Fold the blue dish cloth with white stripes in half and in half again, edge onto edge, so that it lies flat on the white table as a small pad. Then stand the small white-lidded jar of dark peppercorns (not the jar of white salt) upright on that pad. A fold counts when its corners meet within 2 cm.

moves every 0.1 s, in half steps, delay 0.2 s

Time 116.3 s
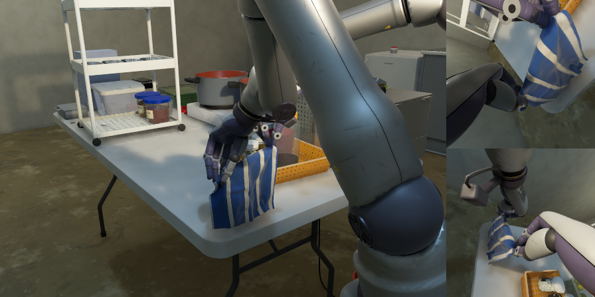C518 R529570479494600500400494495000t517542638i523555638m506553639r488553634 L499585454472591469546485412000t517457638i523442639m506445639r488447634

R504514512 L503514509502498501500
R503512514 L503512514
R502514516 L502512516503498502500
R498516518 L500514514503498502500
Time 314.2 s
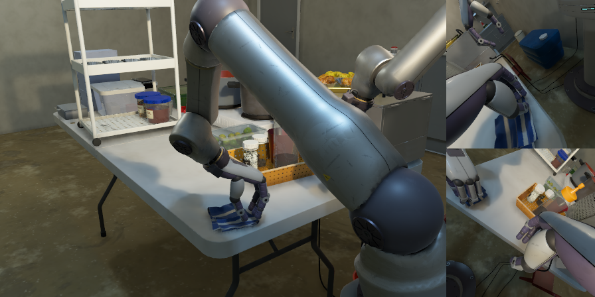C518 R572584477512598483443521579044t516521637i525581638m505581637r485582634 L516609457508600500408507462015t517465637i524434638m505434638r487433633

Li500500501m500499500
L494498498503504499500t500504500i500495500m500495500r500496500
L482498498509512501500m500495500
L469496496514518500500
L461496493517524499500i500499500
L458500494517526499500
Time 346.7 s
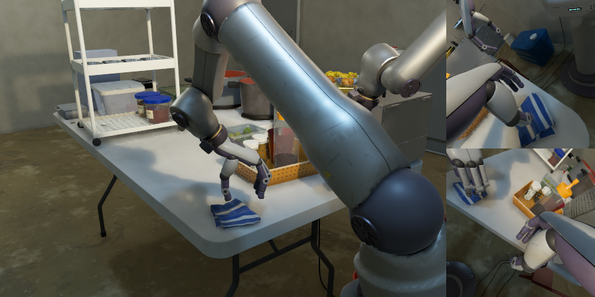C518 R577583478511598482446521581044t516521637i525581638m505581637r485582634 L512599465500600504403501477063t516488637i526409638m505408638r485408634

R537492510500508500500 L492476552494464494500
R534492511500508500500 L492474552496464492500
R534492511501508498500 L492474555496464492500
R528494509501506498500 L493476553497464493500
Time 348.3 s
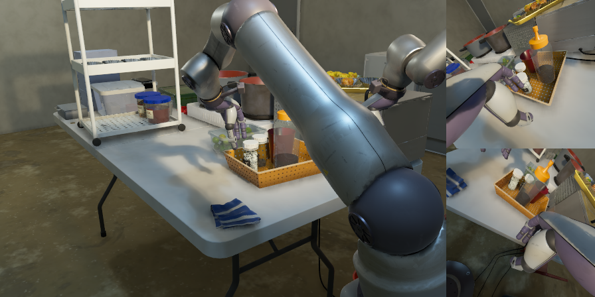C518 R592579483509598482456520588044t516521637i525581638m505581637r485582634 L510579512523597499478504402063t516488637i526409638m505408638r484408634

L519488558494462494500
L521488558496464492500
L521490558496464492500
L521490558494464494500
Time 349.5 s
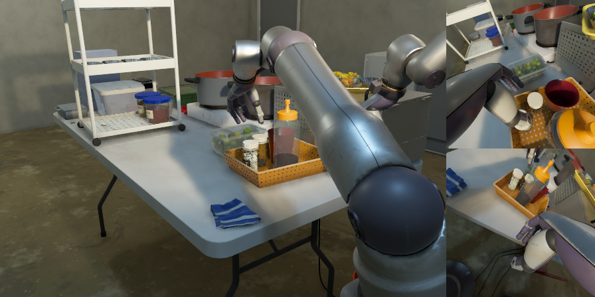C518 R593579483509598482456520588044t516521637i525581638m506581637r485582634 L523574549533594511552491415063t516488637i526409638m506408638r484408634

L515524517
L508514510
hold
hold
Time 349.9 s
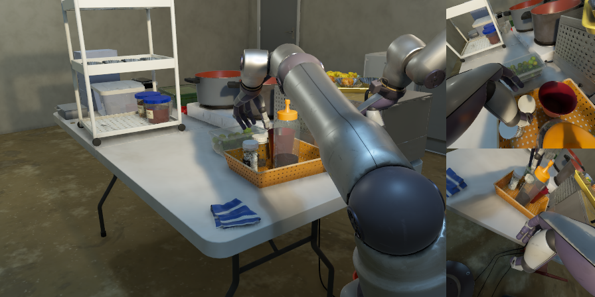C518 R593579483509598482456520588044t516521637i525581638m505581637r485582634 L528581555533594511554491416063t516488637i526409638m505408638r484408634

hold
L500512500
L499524502
L499532502
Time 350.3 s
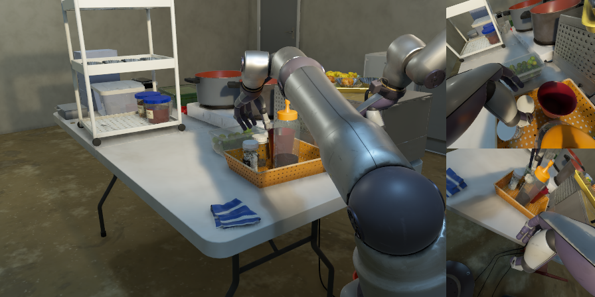C518 R593579483509598482456520587044t516521637i525581638m506581637r485582634 L528582555533594511554491416063t516488637i526409638m506408638r484408634

L499534502
L500536500
L500534500
L502528501
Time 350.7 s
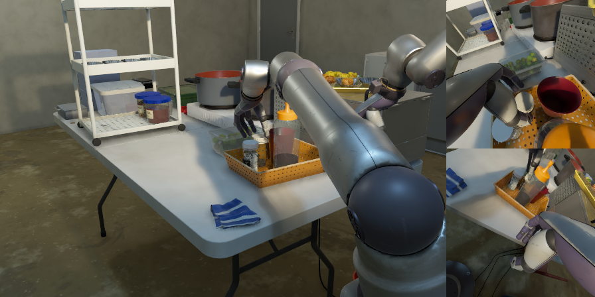C518 R593579483509598482456520587044t516521637i525581638m506581637r485582634 L528589555533594511554491416063t516488637i526409638m505408638r484408634

L502522501
L500512500
hold
hold
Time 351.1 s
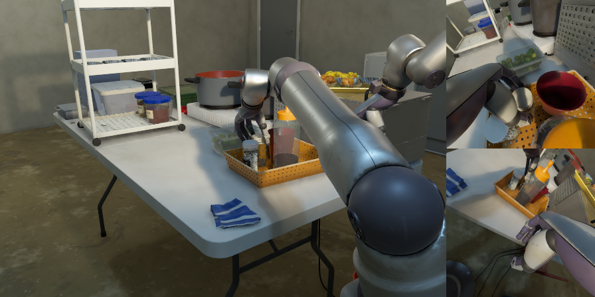C518 R593579483509598482456520587044t516521637i525581638m506581637r485582634 L529594555533594511553491416063t516488637i526409638m505408638r484408634

hold
Lt501496500i500503500m500503500r500503500
Lt501494500i500505500m500505500r500505500
hold
Lt500496500i500505500m500505500r500505500
Lt500496500i500505500m500505500r500505500
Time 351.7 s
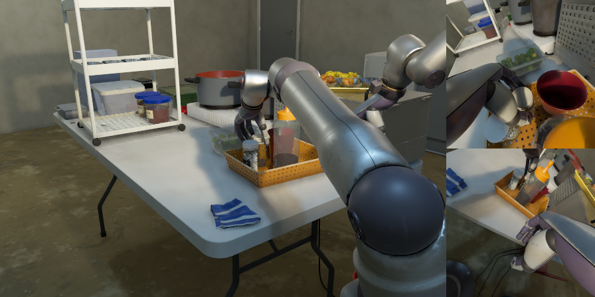C518 R593579483509598482456520587044t516521637i525581638m505581637r485582634 L528594555533594511554491416058t517485637i526411638m505411638r485410634

Li500505500m500505500r500505500
Lt500497500i500505500m500505500r500505500
Lt500497500i500505500m500505500r500505500
Lt500501500i500499500m500505500r500505500
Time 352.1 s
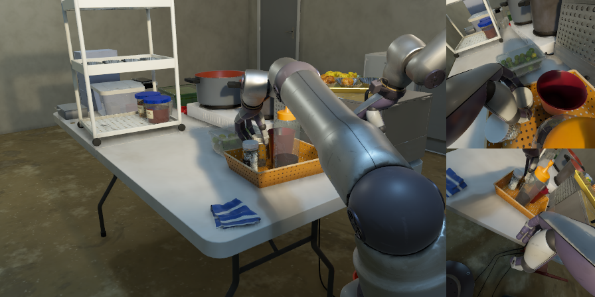C518 R593579483509598482456520587044t516521637i525581638m506581637r485582634 L528594555533594511554491416047t517481637i525417638m505417638r485416634

Lt500499500i500501500m500499500r500505500
Lt500491499i500504499m500501499
Lt501483497i499509498m500503498
Lt501480496i499512498m500506498
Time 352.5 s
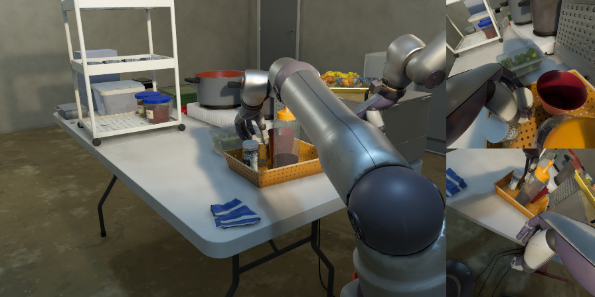C518 R593579483509598482456520587044t516521637i525581638m505581637r485582634 L528594555533594511554491416045t517481637i525419638m505421638r486423634

hold
Li499513498m500507499r500501500
hold
Lt502482496
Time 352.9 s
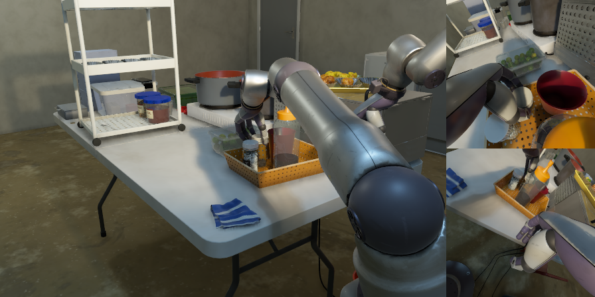C518 R593579483509598482456520587044t516521637i525581638m506581637r485582634 L528595555533594511554491416041t516478636i525420638m505420637r486424634

L500496500
L500482500
L500466500
L501448498
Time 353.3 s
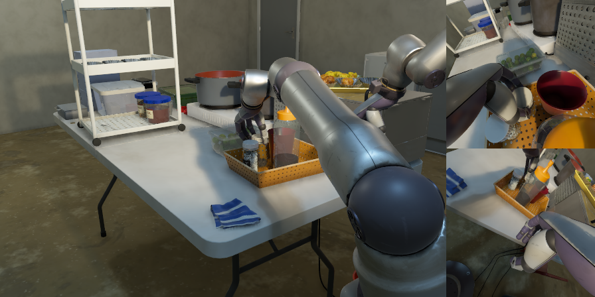C518 R593579483509598482456520587044t516521637i525581638m505581637r485582634 L528594555533594511554491416041t516478636i525420638m505421638r486425634

L501436498
L501430496
L499428490
L499422480
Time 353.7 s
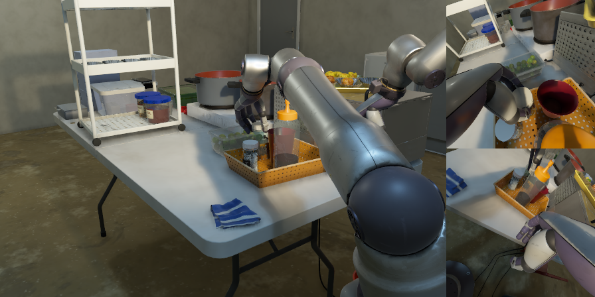C518 R593579483509598482456520587044t516521637i525581638m506581637r485582634 L528582555533594511554491416041t516478636i525420638m505421638r486425634

L496428466500502500500
L489450452500506500500t503481496
L482480440500508500500
L477494429500510500500
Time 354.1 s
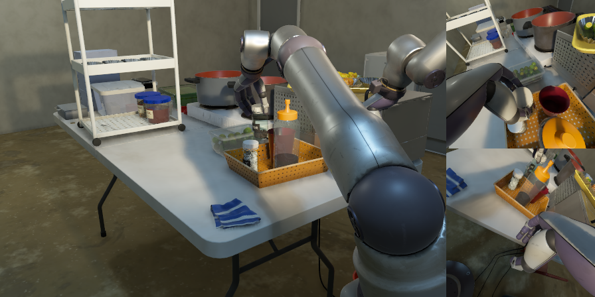C518 R593579483509598482456520587044t516521637i525581638m505581637r485582634 L528566550533594511553492415041t516478636i525420638m506421638r486425634

L474498413500512500500
L470502401498514499500
L470506398498514499500
L470510398498514499500
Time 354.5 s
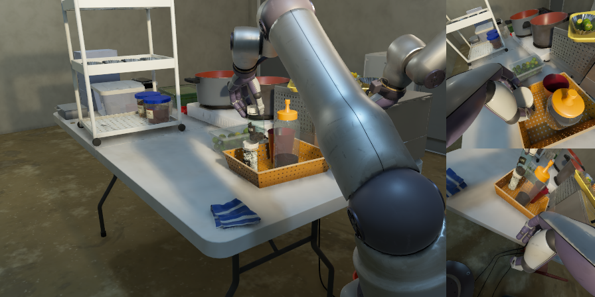C518 R593579483509598482456520587044t516521637i525581638m505581637r485582634 L523565533534594509546492411041t517478636i525420638m506421638r486425634

L469516400498512499500
L469522400497512501500
L470526401497512501500
L470530401498512499500
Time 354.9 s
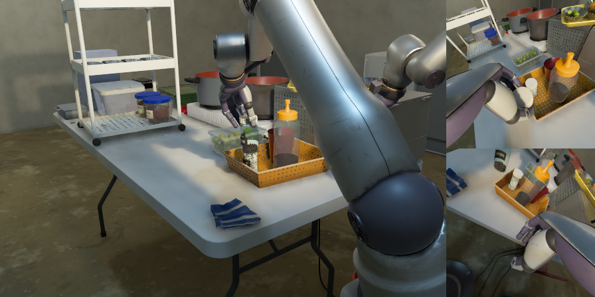C518 R593579483509598482456520587044t516521637i525581638m506581637r485582634 L516567510535594506537492407041t517478636i525420638m506421638r486425634

L471530403500512500500
L471530403500510500500
L471530406498510499500
L473532412497512501500
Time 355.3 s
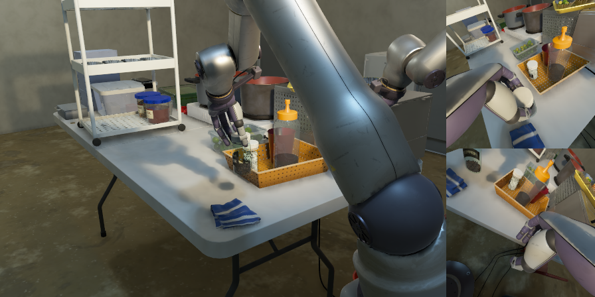C518 R593579483509598482456520587044t516521637i525581638m505581637r485582634 L510574488535594503529492405041t517478636i525420638m505421638r486425634

L478536432497510501500
L484544453
L492552476
L497552491
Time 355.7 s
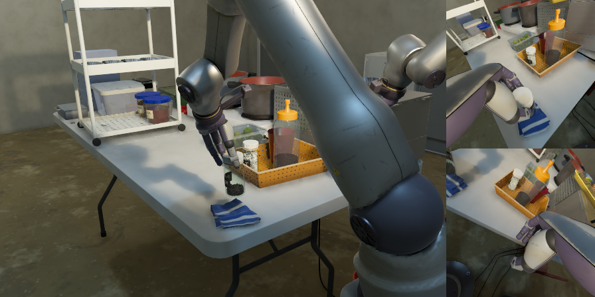C518 R593579483509598482456520587044t516521637i525581638m506581637r485582634 L505581471535594500523492403041t517478636i525420638m505421638r486425634

L498530499498502499500
L500508500
L500500500
hold
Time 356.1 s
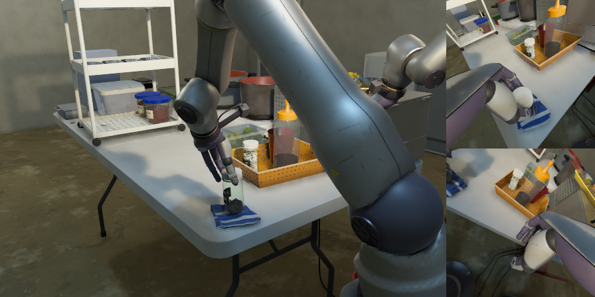C518 R593579483509598482456520588044t516521637i525581638m506581637r485582634 L504590469536593499522491403041t517478636i525420638m506421638r486425634

L500502500
L500510500
L500516500
L500518500
